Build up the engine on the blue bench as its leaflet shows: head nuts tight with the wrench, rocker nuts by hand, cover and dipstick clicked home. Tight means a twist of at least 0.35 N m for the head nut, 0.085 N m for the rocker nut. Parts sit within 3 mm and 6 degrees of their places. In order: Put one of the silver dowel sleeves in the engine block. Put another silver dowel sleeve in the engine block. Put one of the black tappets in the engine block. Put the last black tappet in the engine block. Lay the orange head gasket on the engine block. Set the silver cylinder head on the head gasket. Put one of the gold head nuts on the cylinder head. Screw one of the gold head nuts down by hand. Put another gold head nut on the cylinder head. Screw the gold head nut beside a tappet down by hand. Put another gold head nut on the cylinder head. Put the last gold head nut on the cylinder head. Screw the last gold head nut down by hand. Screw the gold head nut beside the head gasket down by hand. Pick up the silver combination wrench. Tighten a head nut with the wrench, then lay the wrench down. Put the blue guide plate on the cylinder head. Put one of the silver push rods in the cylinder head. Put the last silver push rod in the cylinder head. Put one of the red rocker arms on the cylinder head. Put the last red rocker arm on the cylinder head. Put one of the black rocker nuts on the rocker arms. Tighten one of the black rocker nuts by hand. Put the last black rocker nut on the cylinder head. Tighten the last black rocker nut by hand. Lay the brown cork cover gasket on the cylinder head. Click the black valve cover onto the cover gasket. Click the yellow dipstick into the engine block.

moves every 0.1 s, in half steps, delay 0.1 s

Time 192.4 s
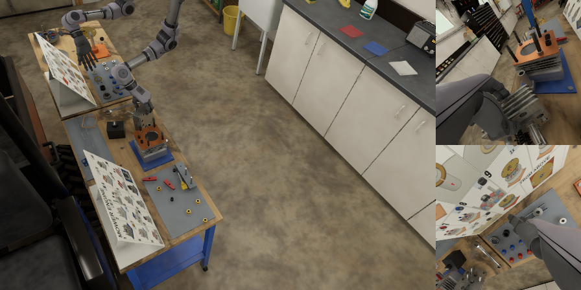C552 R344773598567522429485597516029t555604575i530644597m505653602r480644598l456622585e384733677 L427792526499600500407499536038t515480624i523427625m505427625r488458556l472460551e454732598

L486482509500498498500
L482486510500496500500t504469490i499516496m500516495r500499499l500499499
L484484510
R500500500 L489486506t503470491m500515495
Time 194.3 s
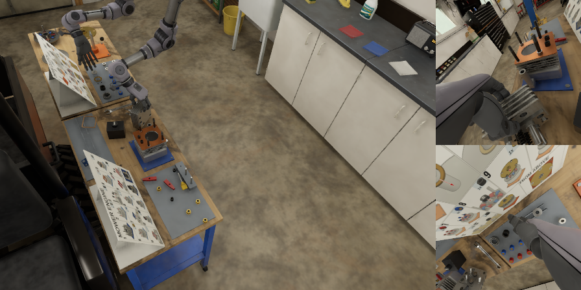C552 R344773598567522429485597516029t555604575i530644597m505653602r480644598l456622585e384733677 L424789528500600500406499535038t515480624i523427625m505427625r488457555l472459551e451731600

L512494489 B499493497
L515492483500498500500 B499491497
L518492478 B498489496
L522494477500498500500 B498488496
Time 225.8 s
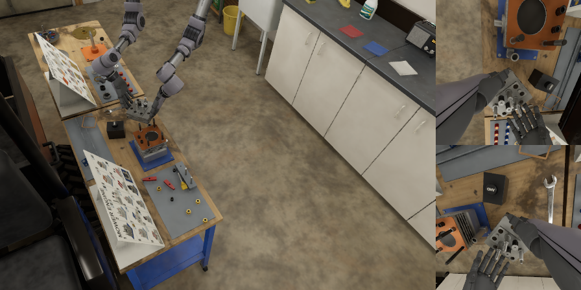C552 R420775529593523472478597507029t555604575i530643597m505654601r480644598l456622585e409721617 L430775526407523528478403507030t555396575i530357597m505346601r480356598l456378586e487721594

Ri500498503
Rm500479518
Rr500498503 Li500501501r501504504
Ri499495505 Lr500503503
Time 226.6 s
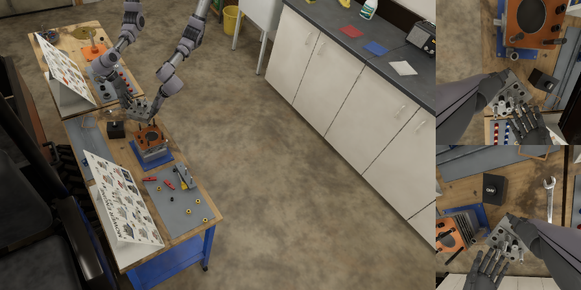C552 R419775529593523472478597507029t555604575i530642598m505654602r480645598l456622585e409721617 L429775526407523528478403507030t555396575i530357597m505346601r480357598l456378586e486721594

R521490491 L478492505
R521488491m500477519r500499501 L478490505
R519486492 L480486504m500524520r500502502
R519484494 L480484504r500501502
R519486494r500498502 L480486504i500502501
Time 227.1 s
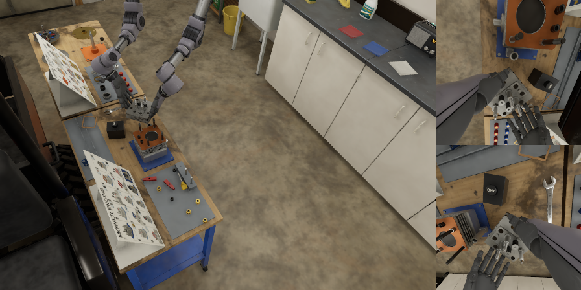C552 R419774529593523472478597507029t555604575i530643597m505654601r480645597l456622585e409721617 L429774526407523528478403507030t555396575i530357597m505346601r480356598l456378586e486721594

R521488491r500497502 L478488505
hold
Ri500498501m500476519 Li499503502r500503503
Rm500476520r501496503
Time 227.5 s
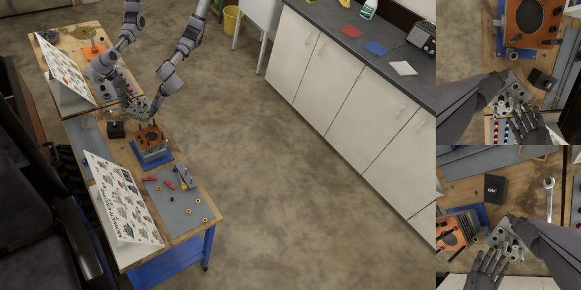C552 R419773529593523472478597507029t555604575i530643597m505654601r480644597l456622585e409721618 L429773526407523528478403507030t555396575i530357597m505346601r480355598l456378586e486721594

Rr501497503 Li499502502
Ri500499501m500476520r500498502 Lm500525520r500501501
R518490490i500500501r500498503 L478490503505500513500
R518486488497502486500 L478488501i499502503
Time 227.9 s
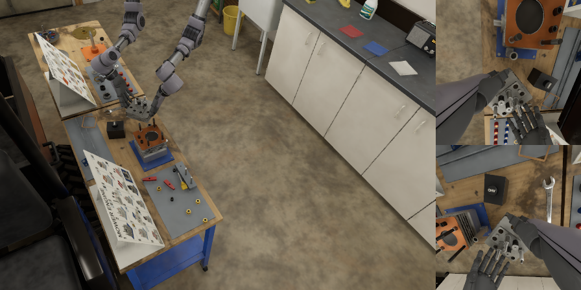C552 R419773529593523472478597507029t555604575i530642597m505654601r480644597l456622585e409721618 L429773526407523528478403507029t555396575i530358597m505346601r480356598l456378586e486721594

R517482484499502486500r501497504 L477482497506500511500
R517480482i500498502m500475521 L476480495508500510500i500501502r500501501
R516480478499500486500 L476478491i499502503
R516480480501500485500 L476480493509500512500
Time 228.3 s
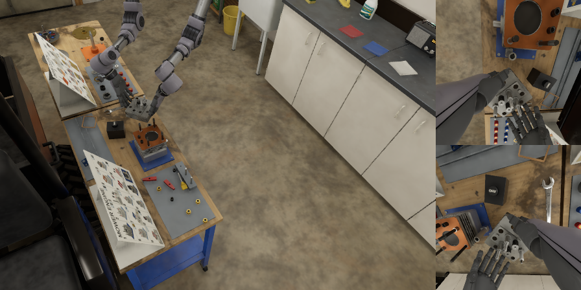C552 R419771528593523472478597509029t555604575i530643597m505654601r480644597l456622585e408720616 L429771525407524529477403505029t555396575i530358597m505346602r480356598l456378586e486720592

R517482484i500498502r501497504 L477484497i499501502
R517486486i500498503m500475521 L478488501r500501501
Rr500498503
Rr500499502 Li500501501m500525521
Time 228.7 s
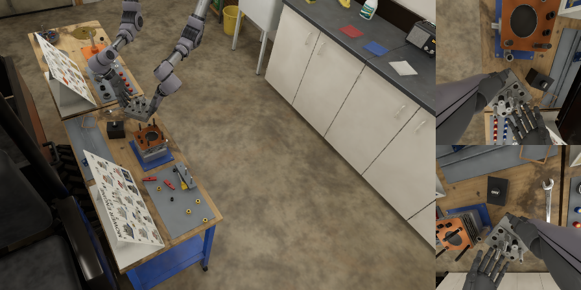C552 R418769526593523473479597511029t555604575i530643597m505654601r480644598l456622585e407719613 L428769523407523529477403503030t555396575i530357597m505346601r480355598l456378586e485719590

Ri500498502
Ri500499501m500474521r500498502 Li499500500
R521492491r501495505 L480492504i500501501m500526521
R521484491e500492500 L480484504e500492500
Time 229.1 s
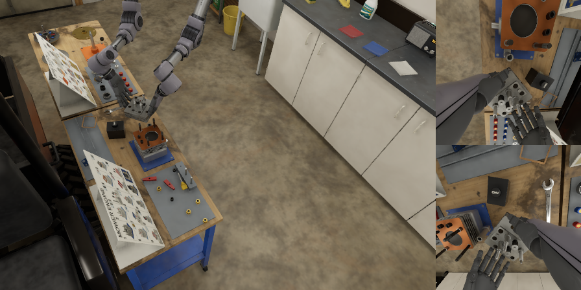C552 R418769526593523473479597511029t555604575i530643598m505654602r480644598l456622585e407719613 L428769523407523529477403503030t555396575i530356596m505346601r480355597l456378586e485719590

R521470491r500498501e500478500 L480470504m500527522e500478500
R519454492r500499500e500464502 L478454505i499502502e500462500
R519444492e500458502 L478444505e498456502
R519438492r500499502e500456502 L478438505e498456502
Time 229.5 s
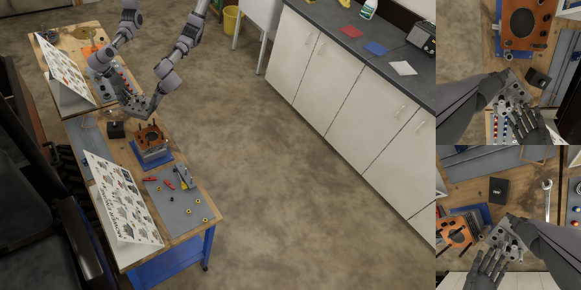C552 R418764526593523473479597511029t555604575i530643597m505654602r480644598l456622585e407715613 L428765523407523529477403503030t555396575i530356596m505346601r480355597l456378586e485715590

R521442491r500498503e500456502 L479442507m500527522e500456502
R521446493r500499502e500456500 L479446507e500456500
R521448493r500499501e500456500 L479448507m500528522e500456500
R521450493i500499500e500458500 L479450507i499502502e500456500
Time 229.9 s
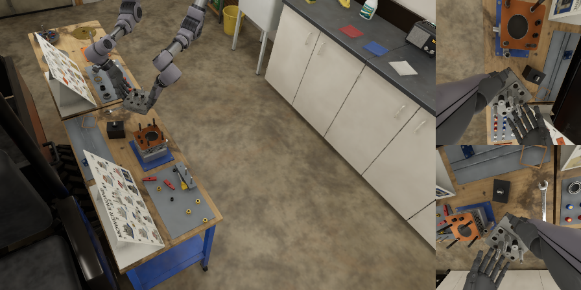C552 R418754526593523473479597511029t555604575i530643597m505654602r480644598l456622585e408706613 L428754523407523529477403503030t555396575i530357597m505346601r480355597l456378586e485706590

R519450492r500499500e498456500 L478450505e500456500
R521452491e498456500 L478452505i499502502e500456500
R521456491i500498502m500474520e498456500 L479456507i499502503e502456498
R521466491e498460498 L481468506i499501502e502460498
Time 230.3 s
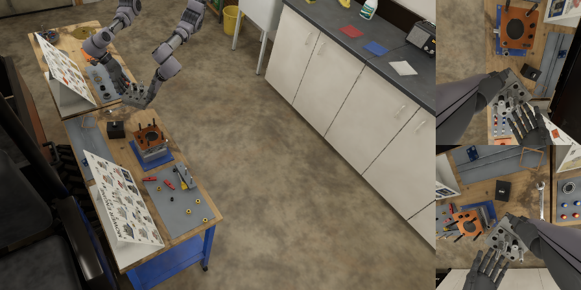C552 R418745526593523473479597511029t555604575i530643597m505654602r480644597l456622585e408696613 L428745523407523529477403503029t555396575i530357597m505346602r480355598l456378586e485696590

Ri500499502r500500501 Li499502503
L479492507i499502502
Ri500498502r500499502
Ri500500501m500474521 L478490505
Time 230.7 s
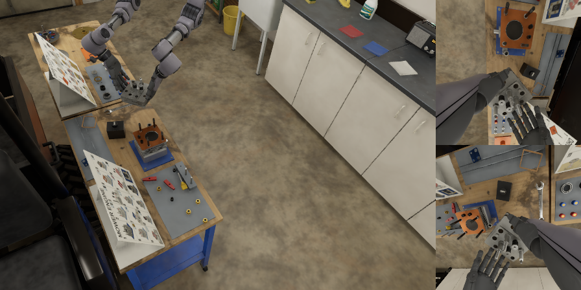C552 R418742526593523473479597511029t555604575i530643597m505654601r480645597l456622585e407691613 L428742523407523529477403503029t555396575i530357597m505346602r480356598l456378586e485691590

hold
Li499501502
Ri499497503r500499501
Ri499496504
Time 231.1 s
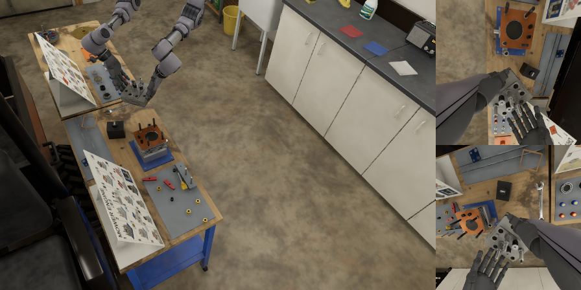C552 R418741526593523473479597511029t555604575i530644597m505654601r480645597l456622585e407691613 L428742523407523529477403503030t555396575i530357597m505346602r480356598l456378586e485691589

Ri499497503 Li500500501
Ri500500499m500474522 Li499501501r500500501
Ri500500499 B500502499
Li499502502 B501507495
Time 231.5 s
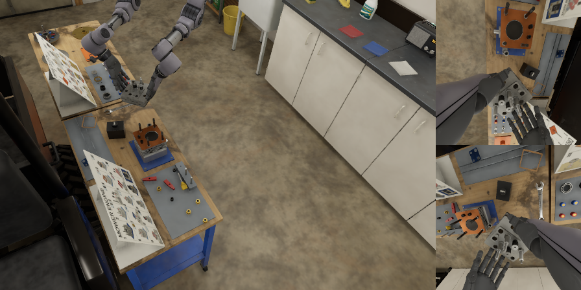C552 R418741526593523473479597511029t555604575i530643597m505654601r480645597l456622585e407691613 L428742523407523529477403503030t555396575i530357598m505346602r480355598l456378586e485691589

Ri500499502 Li499500500r500499498 B503514489
Rm500472522 B505522483
Rr500498502 Lr500500499 B507530477
Li500500499 B508538471
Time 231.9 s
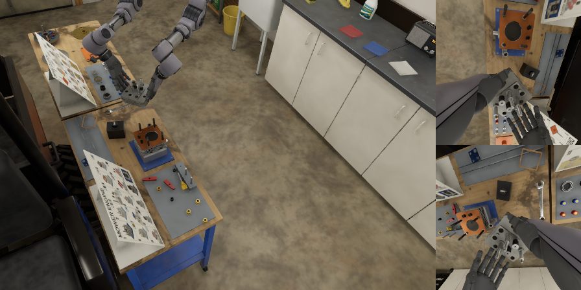C552 R419741525593523470479597511030t555604575i530644596m505655601r480645597l456622585e411691612 L429742521408523532477403503029t555396575i530358598m505347602r480356599l456378586e488691586

Ri500499501 Li500500499m500526520r500499498 B510544466
Li500500498 B511550462
R520492490495502487500m500472522 Li500500498r500498497 B513555458
Rr500498502 Li500500497 B514560454
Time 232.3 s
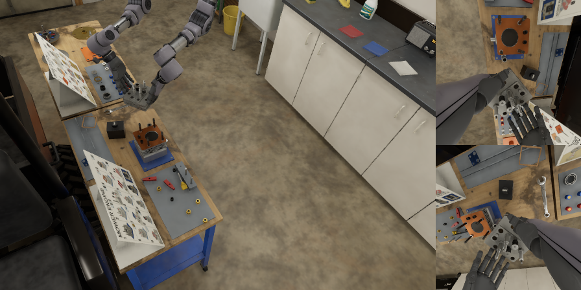C552 R423741520589523462480597513029t555604575i530643597m505654601r480645597l456622585e423691608 L433742516412523541477403506029t555396575i530358599m505347603r480357599l456378586e498691575

Li500499496r500498496 B515565450
Li500498496m500525520r500498496 B516568448
Li500499498r500498496 B517571445
Rr500498503 Li500500501r500498495 B518572445
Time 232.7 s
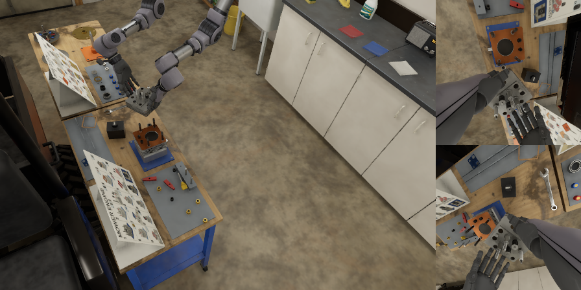C552 R428741513583523449482597516029t555604575i530643597m505654602r480644597l456622585e440692600 L437742507418523553478403508029t555396575i530357595m505347602r480356599l456378586e509691556

R516492486 Lr500497494 B518574443
Rr500498502 Li500500502r500497494 B518572444
L483494514508498510500i500501501r500500501 B518572444
Li500501502r500502504 B517570446
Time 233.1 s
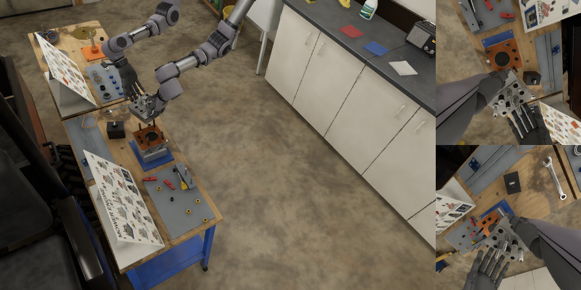C552 R433741503574523437485597518029t555604575i530643597m505654602r480644598l456622585e459691587 L441742496428523565480403512030t555396575i530356596m505346601r480353593l456378586e520691533

Rr500499502 Lm500527522 B516568448
B515564451
L483492516i500501501m500528522r500501501 B515561453
Rr500499501 Li500500499 B513556457
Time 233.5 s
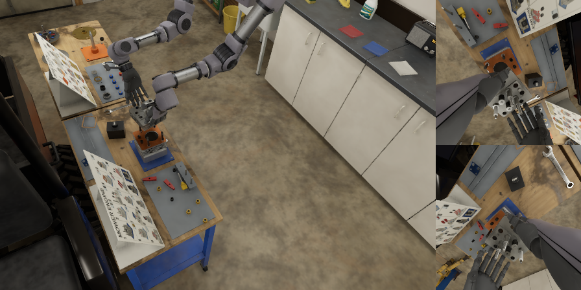C552 R435741494563523426488597521029t555604575i530643597m505654602r480645598l456622585e474691573 L442742486438523575481403515030t555396575i530356596m505346601r480355597l456378586e526691511

Ri500499500 Li500501500 B511550461
Rm500473521 Li500502502m500528522 B510544466
Rr500499500 Li500501502 B508537472
Ri500499501 B507530477
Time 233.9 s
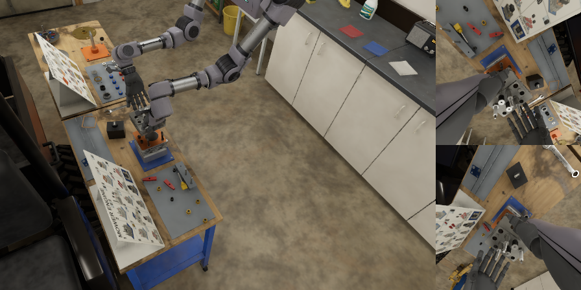C552 R436741486555523420491597522029t555604575i530643597m505654602r480645597l456622585e483691561 L442742477447523582483403517030t555396575i530356596m505346601r480355597l456378586e528691493

Rr500498501 Lm500529522r500501501 B505522483
Rr501498502 Li500501501 B503515489
Ri500499502r500499501 B501507494
Lm500528522
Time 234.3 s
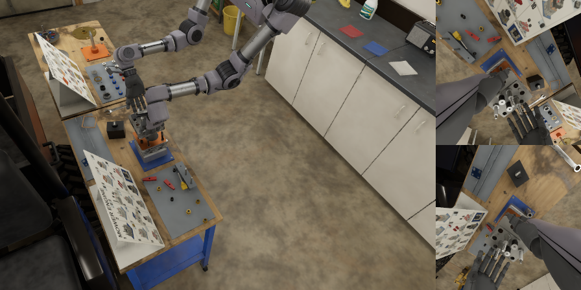C552 R436741483550523417492597522029t555604575i530642597m505654602r480644597l456622585e487691555 L441742473452523584484403518030t555396575i530356597m505347602r480356597l456378586e529691484

Rm500473521 Li500501501r500500501
Ri500501500
hold
Lr500502502
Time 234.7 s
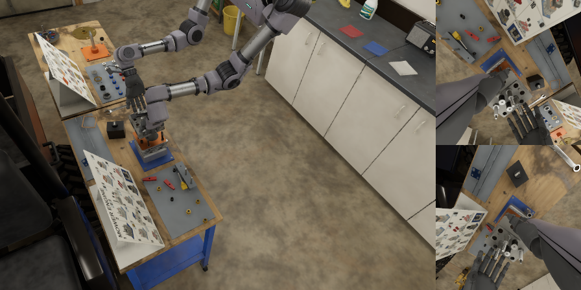C552 R436741483550523417492597522029t555604575i530643597m505653602r480644597l456622585e487691555 L441742474452523584484403518030t555396575i530357597m505346601r480355597l456378586e528691484

Ri500500499r500500502 Lm500528522r500503503
Ri500498502
Ri500499501r501498503 Lr500501500
Ri500499500r500499501 Li500502501r500500499
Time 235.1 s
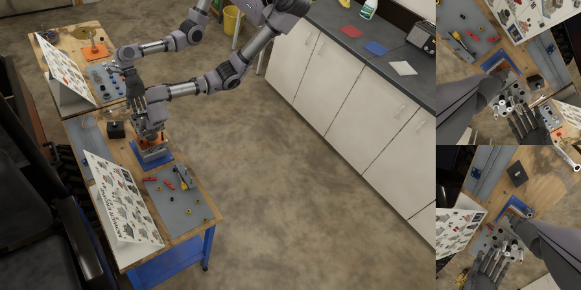C552 R436741483550523417492597522029t555604575i530643597m505654602r480645597l456622585e488691554 L441742474452523584484403518030t555396575i530357597m505346602r480356598l456378586e529691484

Ri500500499 Lm500527522
Li500501502r500501501
Li500502503r500500501
Ri500500501m500472522 Lr500499500
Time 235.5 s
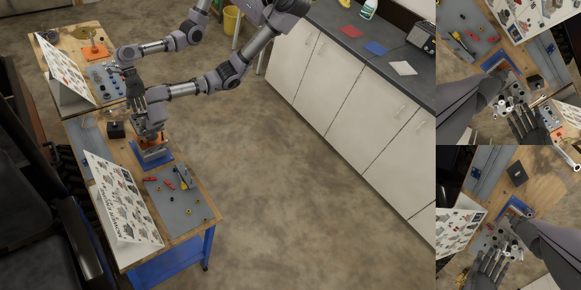C552 R436741483550523417492597522029t555604575i530643596m505654602r480645597l456622585e488691554 L441742474452523584484403518030t555396575i530357596m505346601r480355597l456378586e529691484

Li500501501m500528522r500501501
Li500501501r500501501
Lm500528522
R512494479487500495500 L492496518
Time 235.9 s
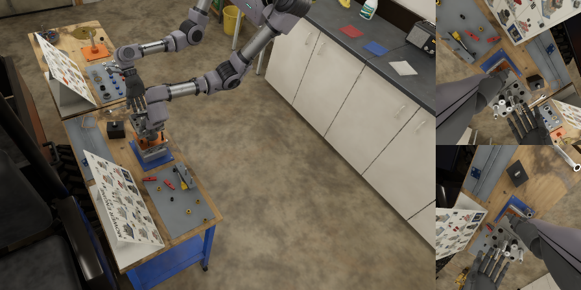C552 R436741483550523417492597523029t555604575i530644597m505654602r480645597l456622585e488691554 L441742474452523584484403518030t555396575i530357597m505346601r480355597l456378586e529691484

R514498479 L494498518510498510500m500528522
R516502478487500497500 L495502515511498512500
R518504480487500499500 L497504517511498512500
R518506478 L495506515
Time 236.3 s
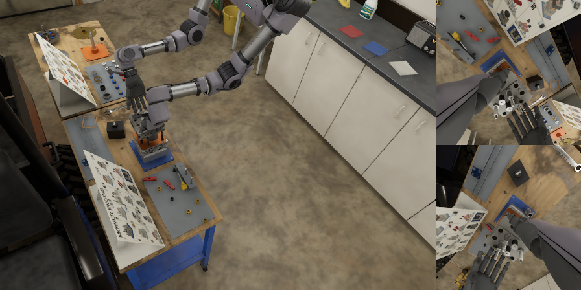C552 R437742483550524417491597522029t555604575i530643597m505654602r480645597l456622585e488692554 L442742474451523584486403519030t555396575i530357597m505346602r480355597l456378586e530692484

R514508481487500495500 L494508518512498508500m500529522
R510508479 L489510517512498508500
R510508481 L490510519
R512508481r500499500 L490508519m500528522
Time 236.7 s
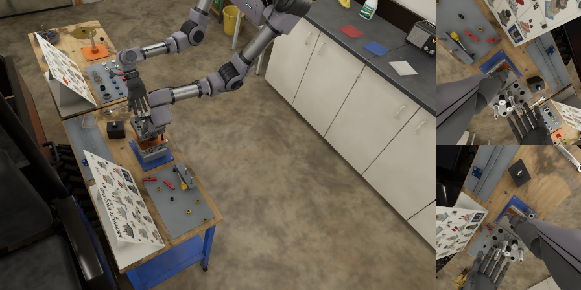C552 R437745483550524417489597521029t555604575i530643597m505654602r480645597l456622585e489692554 L443745473450522584487403519029t555396575i530357597m505347602r480355598l456378586e531693484

R510506481 L488506519
R510502479r500499501 L487502517
R510500479m500471522r501498502 L487498517
L488496519m500528521
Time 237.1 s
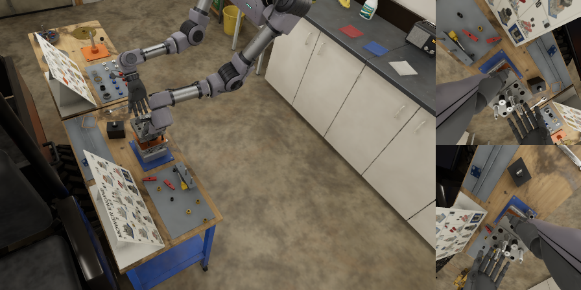C552 R438748483550524417489597521029t555604575i530643597m505654602r480645597l456622585e488692554 L443748473450522584487403518029t555396575i530357597m505347602r480355598l456378586e531693484

hold
Rr500500501
Rm500472522
hold
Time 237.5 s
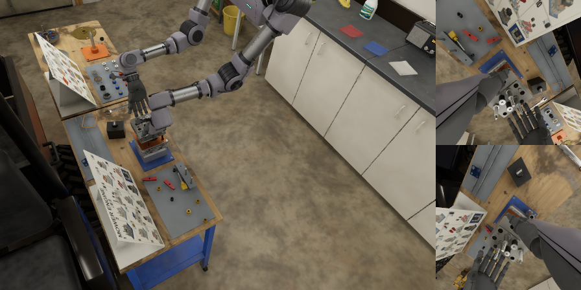C552 R438748483550524417489597521029t555604575i530643597m505653602r480644598l456622585e488692554 L443749473450523584487403519029t555396575i530357597m505347602r480355598l456378586e531693484

R510498481 L488496519512500508500
R510502481487502495500 L488500519510500510500
R513506483487502497500 L490506519
R513508483487502497500 L490508521510500510500
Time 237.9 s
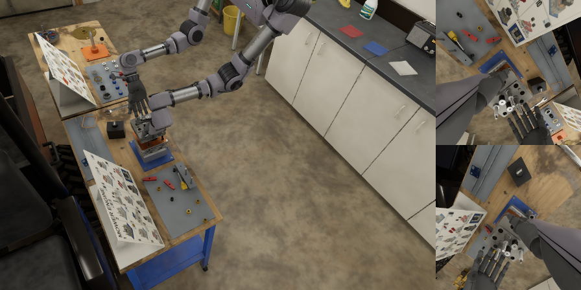C552 R438749483550524417489597521029t555604575i530643597m505654602r480645598l456622585e488692554 L443749473450522584488403519029t555396575i530357597m505347602r480355598l456378586e531693484

R513510483r500499500 L490510521
R510512481 L488510519m500527522
R510512481r500499501 L487510517
R510512481r501498502 L487510517m500527521
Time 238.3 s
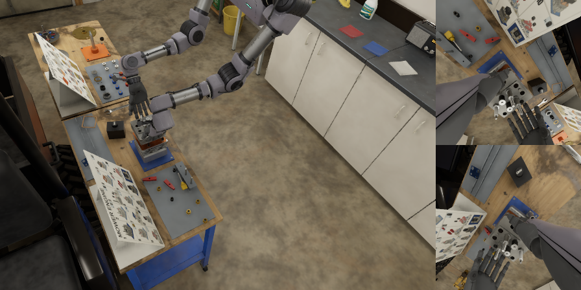C552 R438752483549524416487597520029t555604575i530643597m505654602r480644597l456622585e488692555 L444753474450522584490403520029t555396575i530357597m505347602r480355598l456378586e531693483

R510508481 L488508519
R510506481r500499501 L488506519
R510504479 L488504519
R510500479
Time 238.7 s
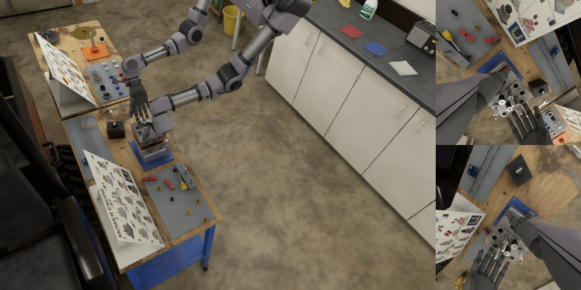C552 R438756483550524417487597520029t555604575i530643597m505654602r480644598l456622585e487691555 L443756473450522584490402520030t555396575i530357597m505346602r480355597l456378586e530692482

L488496519
Rr501498502
Ri500499500r501498503
Rr500499502
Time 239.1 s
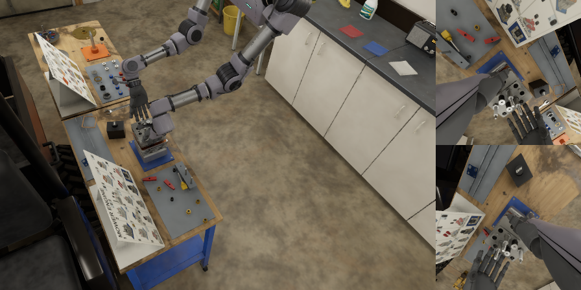C552 R438756483549524416487597520029t555604575i530643597m505654602r480644598l456622585e487691555 L443757473450522584489403520030t555396575i530357597m505346602r480355597l456378586e530692482

hold
R508494480i500499501
Ri500500501r500499501 L488494519511500506500
R508494480488500492500i500499501 L488494519513500505500i500500501
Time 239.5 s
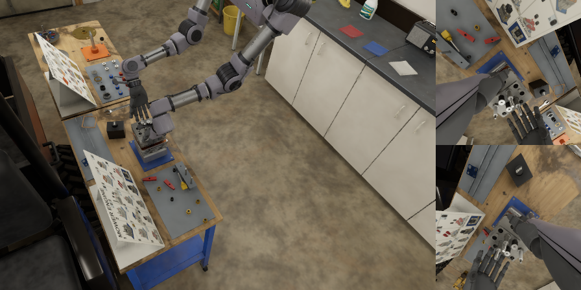C552 R438757483549524416487597521029t555604575i530643597m505653602r480644598l456622585e487691554 L443757473450522584489403520030t555396575i530357597m505346602r480355597l456378586e530692482

R510496479i500501500 L487496517
R510498479 L487498517m500528522
R510500481 L488500519i500503503
R510502481m500478517r500500499 L490504521i500501500m500521517
